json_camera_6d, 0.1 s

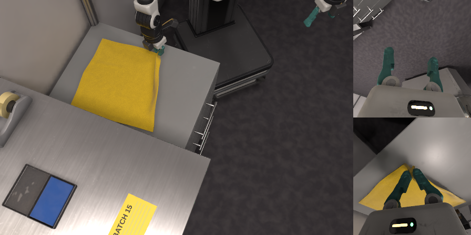R -67 -252 1223, 14 36 92, 73 59 -34, 3. L 443 -309 1008, 1 37 93, 92 -36 14, 72. Camera 1207, -1 -38 -93
{"right": {"position": [-0.067, -0.252, 1.223], "rotation": [0.666, -0.722, 0.187, 0.734, 0.588, -0.340], "gripper": 0.003}, "left": {"position": [0.443, -0.309, 1.008], "rotation": [-0.388, -0.853, 0.349, 0.921, -0.363, 0.138], "gripper": 0.072}}

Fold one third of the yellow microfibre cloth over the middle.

{"right": {"position": [-0.085, -0.260, 1.220], "rotation": [0.779, -0.621, 0.084, 0.593, 0.687, -0.420], "gripper": 0.005}, "left": {"position": [0.442, -0.309, 1.008], "rotation": [-0.388, -0.852, 0.351, 0.921, -0.363, 0.139], "gripper": 0.072}}
